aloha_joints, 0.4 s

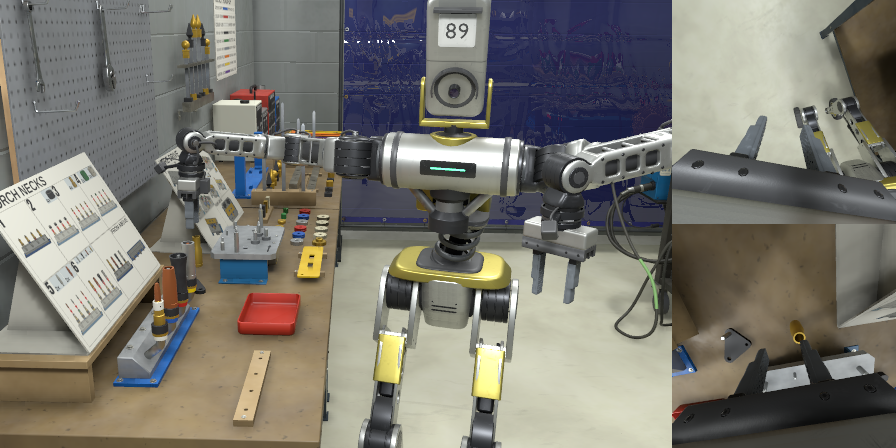R joints 99 138 -88 95 -97 97 30, 40 -653 133, 1 -3 -100, -96 -27 0, 45. L joints 126 54 -121 119 -72 80 30, 375 223 183, 0 0 -100, -46 -89 0, 47. Torso joints 377. Base. Camera 1493 156 618, -92 -27 -29, -28 96 1
[2.206, 0.951, -2.106, 2.081, -1.257, 1.404, 0.526, 0.43, 1.723, 2.408, -1.529, 1.657, -1.685, 1.695, 0.531, 0.41, 0.377, 0.000, 0.000, 0.000]

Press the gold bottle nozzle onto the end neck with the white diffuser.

[2.205, 0.951, -2.108, 2.083, -1.260, 1.402, 0.527, 0.43, 1.739, 2.449, -1.604, 1.606, -1.698, 1.644, 0.423, 0.41, 0.377, 0.000, 0.000, 0.000]
